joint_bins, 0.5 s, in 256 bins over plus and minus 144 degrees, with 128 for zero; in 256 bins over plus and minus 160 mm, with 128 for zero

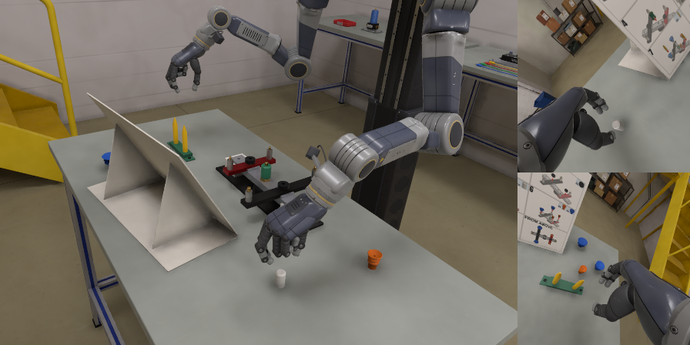R joints 92 20 -64 108 24 -78 -6, 424 -404 193, 0 0 -100, 97 -25 0, 39, tips 15 19 125, 23 73 126, 6 74 125, -10 41 66, -22 39 60. L joints 50 24 -45 74 32 -58 -27, 545 294 84, 0 0 -100, -97 25 0, 42, tips 15 -18 124, 23 -75 126, 7 -75 125, -10 -40 66, -21 -39 59. Torso joints 770. Base. Camera 962 792 635, -50 -71 -50, -83 55 5

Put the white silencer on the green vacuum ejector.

128 128 128 128 128 128 128 104 128 128 128 128 128 128 128 128 128 128 128 128 128 128 128 127 127 128 120 130 135 124 112 128 128 128 128 128 128 128 128 128 128 128 128 128 128 128 128 128 128 128
